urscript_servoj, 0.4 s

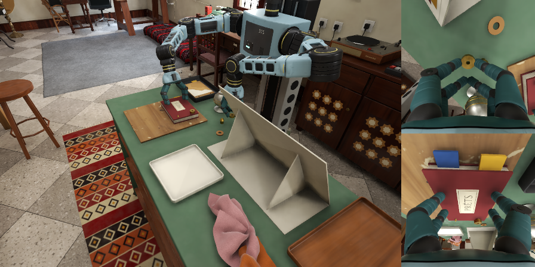R joints 85 27 -92 78 -78 67 46, 537 -32 56, 0 40 -92, -100 -1 0, 79, tips 18 -48 131, 19 48 131, -19 48 132, -19 -48 131. L joints 105 59 -112 128 -90 78 41, 368 194 62, 0 0 -100, 89 -45 0, 18, tips 18 17 131, 19 -17 131, -19 -7 127, -19 6 127. Torso joints 624. Base. Camera 892 888 621, -37 -69 -62, -88 47 0
servoj([1.4775, 0.4742, -1.6118, 1.3530, -1.3535, 1.1670, 0.7995]) # right
rq_move(74) # right
set_thumb([0.018, -0.048, 0.131]) # right
set_index([0.019, 0.048, 0.131]) # right
set_middle([-0.019, 0.048, 0.132]) # right
set_ring([-0.019, -0.048, 0.131]) # right
servoj([1.8278, 1.0292, -1.9603, 2.2406, -1.5683, 1.3611, 0.7165]) # left
rq_move(214) # left
set_thumb([0.018, 0.017, 0.131]) # left
set_index([0.019, -0.017, 0.131]) # left
set_middle([-0.019, -0.007, 0.127]) # left
set_ring([-0.019, 0.006, 0.127]) # left
set_torso([0.624])
set_base([0.000, 0.000, 0.0000])

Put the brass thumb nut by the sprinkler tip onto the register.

servoj([1.4580, 0.4718, -1.6156, 1.3422, -1.3551, 1.1509, 0.7820]) # right
rq_move(64) # right
set_thumb([0.019, -0.051, 0.130]) # right
set_index([0.019, 0.049, 0.132]) # right
set_middle([-0.019, 0.049, 0.132]) # right
servoj([1.7995, 0.7511, -1.9131, 1.8320, -1.4547, 1.3470, 1.6506]) # left
rq_move(248) # left
set_thumb([0.018, 0.008, 0.128]) # left
set_index([0.019, -0.003, 0.125]) # left
set_middle([-0.019, -0.005, 0.126]) # left
set_ring([-0.019, 0.003, 0.126]) # left
set_base([0.000, 0.000, -0.0002])
